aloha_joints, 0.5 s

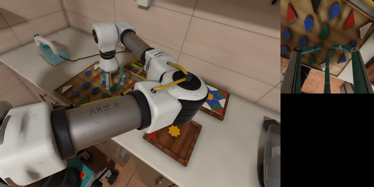R joints 81 37 -87 100 -98 89 -23, 475 -80 72, -1 0 -100, -6 -100 0, 42, tips 0 -27 200, 24 14 200, -24 14 200. Torso joints 439. Base. Camera 144 -430 598, 56 31 -76, 54 -84 5
[1.415, 0.644, -1.521, 1.748, -1.704, 1.556, -0.407, 0.24, 0.000, -0.027, 0.200, 0.024, 0.014, 0.200, -0.024, 0.014, 0.200, 0.439, 0.000, 0.000, 0.000]

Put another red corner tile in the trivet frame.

[1.418, 0.302, -1.524, 1.452, -1.728, 1.552, -0.469, 0.24, 0.000, -0.028, 0.200, 0.023, 0.014, 0.200, -0.023, 0.014, 0.200, 0.439, 0.000, 0.000, 0.000]
